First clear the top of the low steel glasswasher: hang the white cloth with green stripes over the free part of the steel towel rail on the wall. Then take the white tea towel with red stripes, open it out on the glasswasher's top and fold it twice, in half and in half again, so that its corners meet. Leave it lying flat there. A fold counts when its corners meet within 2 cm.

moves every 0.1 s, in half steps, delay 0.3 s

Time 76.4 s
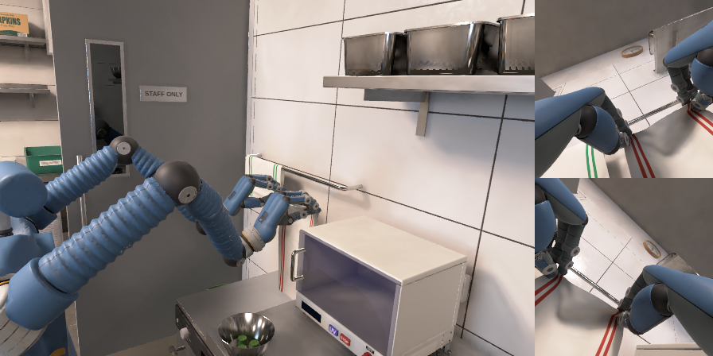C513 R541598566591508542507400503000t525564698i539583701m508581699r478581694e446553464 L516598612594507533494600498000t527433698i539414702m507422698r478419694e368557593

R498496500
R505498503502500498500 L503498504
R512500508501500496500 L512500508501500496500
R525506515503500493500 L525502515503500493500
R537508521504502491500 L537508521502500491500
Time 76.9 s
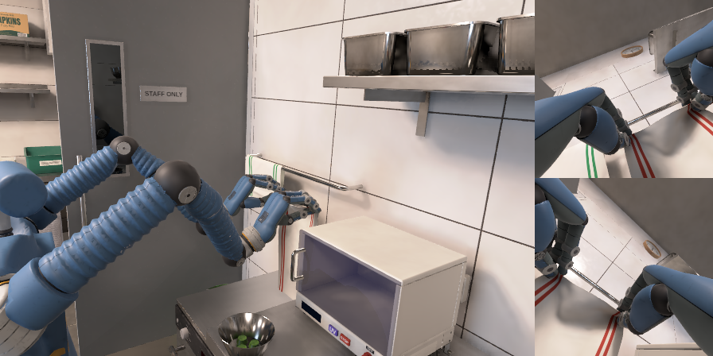C513 R541598566591508542507400503000t525564698i539583701m508581699r478581694e446553464 L516598612594507533494600498000t527433698i539414702m507422698r478419694e368558593

R546510526506502489500 L544506528504500489500
R546510527506500487500 L546508527504500487500
R547510529506500487500 L548506527504500487500
R547510529506500487500 L548508527504498487500
R551510529506502489500 L549506529504498487500
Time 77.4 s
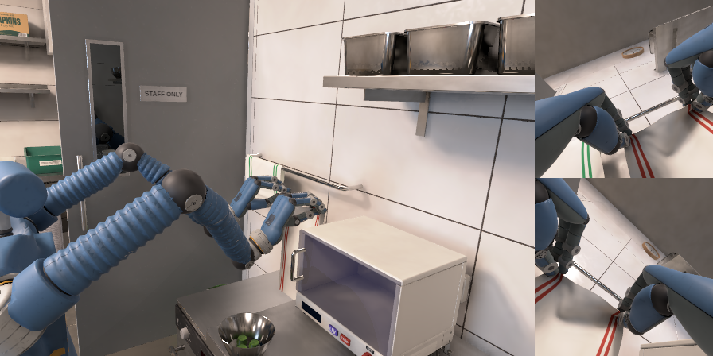C513 R549600570591501541501400500000t525564698i539583701m508581699r478581694e450563471 L524599617594501533499600500000t527433698i539414701m507422698r478419694e375568594

R550510527506500489500 L547508529506498487500
R546510527506500489500 L546508527504500487500
R542508524506500489500 L540508525504500487500
R528510517504500491500 L526508517
R509512506 L507510505
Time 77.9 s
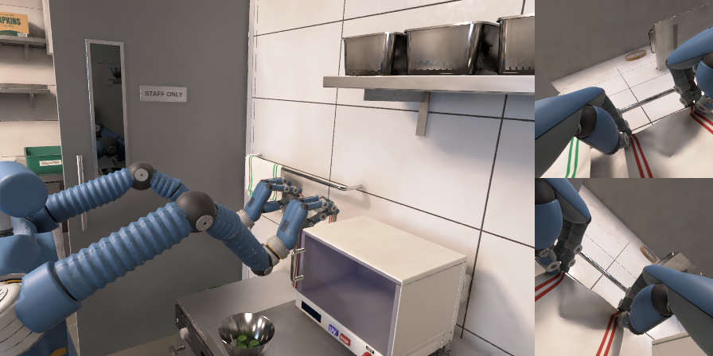C513 R562603577591490540491400496000t525564698i539583701m508581699r478581694e455579479 L536601624594491533509600503000t527433698i539414701m507422698r478419694e385588593

R478518490498500502500 L477518488500498502500
R448526474495500507500e504486487 L448526474497498507500
R425534462493500514500e501460473 L425534462494498513500
R416538456493500518500 L416536456493500518500
R413542454492500520500 L413544452492500522500
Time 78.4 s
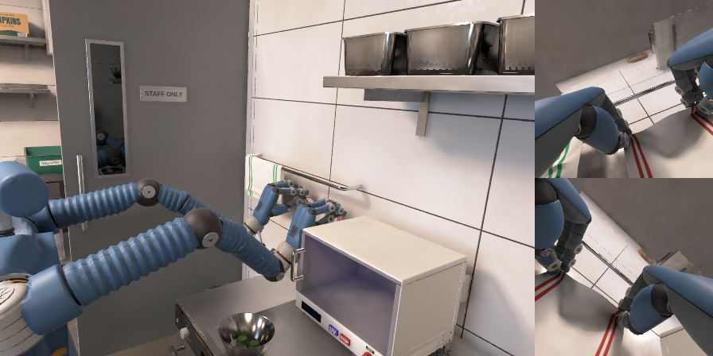C513 R565607579591486540488401494000t525564698i539583701m508581699r478581694e456584481 L540605625593487533512599504000t527433698i539414701m507422698r478419694e386593593

R415548452490498522500 L413550454491502524500
R418558455487496525500i497479491 L417560453491502526500
R422568454487496527500 L420568457491502528500e470456512
R424576458485496527500 L422574458491500528500
R425578460487496527500 L425578460489500529500
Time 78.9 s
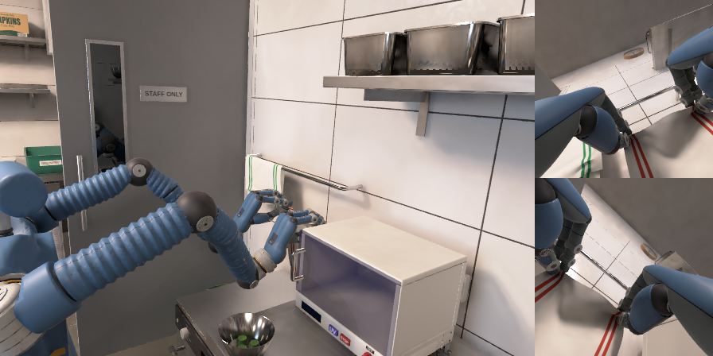C513 R546618569591502541502400501000t525564698i539583701m508581699r478581694e454570472 L520616615594503534498600498000t527433698i539414701m507422698r478419694e377573595

R425578460487496527500 L427578460489500529500
R424578458485496527500 L426580458490502531500
R426580458485496527500 L424580458490502531500
R427578460485496527500 L424580458490502531500
R427580460485496529500e509500476 L427580460489500529500
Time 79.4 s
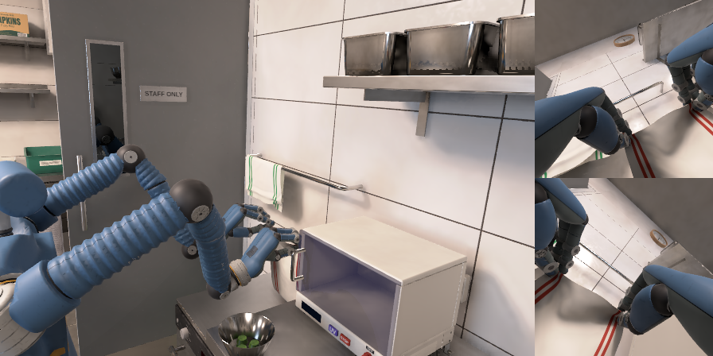C513 R529637559587525543522403511000t525565698i538584701m508581699r478581694e453563466 L503635606591525533476597491000t527433698i539414702m507422699r478419694e371563596

R427580462485494527500 L429580459489500529500
R431578461485496527500 L429580461489500529500
R433578462487496525500 L431578463489502529500
R434576466487498525500 L432578465489500529500
R434576466486498523500 L434578464491500526500
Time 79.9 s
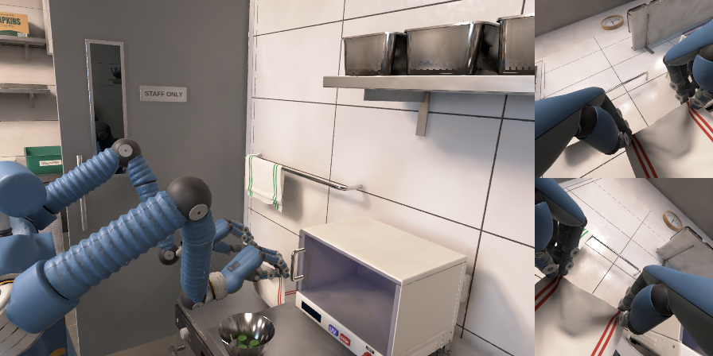C513 R512656550578547542541412523000t525565697i538584701m508581699r478581694e454561461 L486655596583547530456588484000t527433698i539414702m507422699r478419694e368560595

R436574468486498523500 L436578464491500526500
R436576466486498523500 L436578464491502526500
R436576468486498523500 L436578464491502526500
R436576466486498523500 L436578464491500526500
R438574467486498523500e516524499 L436576464491500524500
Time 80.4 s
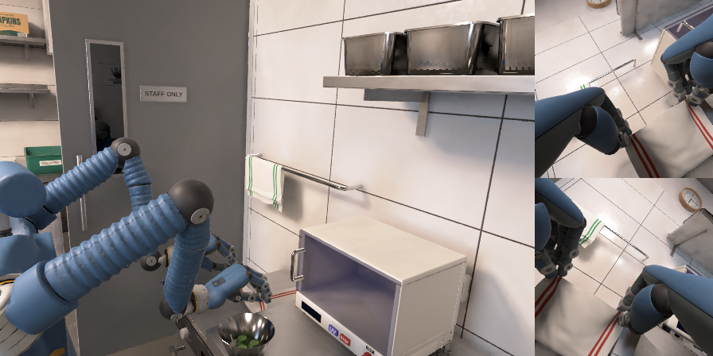C513 R497675541567564538555423531000t525565697i538584701m508582699r478581694e456564460 L470674588572564526440577478000t527433698i539414702m507422699r478419694e369560595

R438572467486498523500e516526497 L438574465491500524500
R445564470488498521500 L445566468492500522500
R450552475491498516500 L452556473493500518500
R459540478492500512500 L459542478496500513500
R464530483494500509500 L464534481496502511500e508520509
